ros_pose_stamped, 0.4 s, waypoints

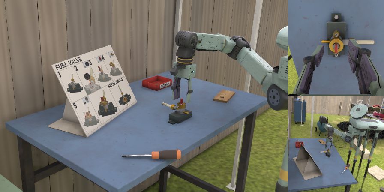R 557 246 104, 0 0 -100, 99 12 0, 51. Base. Camera -384 1311 631, 70 -63 -35, -66 -75 3
pose: {position: {x: 0.5569, y: 0.2462, z: 0.1037}, orientation: {x: -0.662, y: -0.749, z: 0.000, w: 0.002}}
gripper: {position: 0.0512}
base: {forward: 0.0000, left: 0.0000, turn_left: 0.000}

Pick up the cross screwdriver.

pose: {position: {x: 0.5564, y: 0.2470, z: 0.1097}, orientation: {x: -0.662, y: -0.749, z: 0.000, w: 0.002}}
base: {forward: -0.0001, left: 0.0000, turn_left: 0.000}
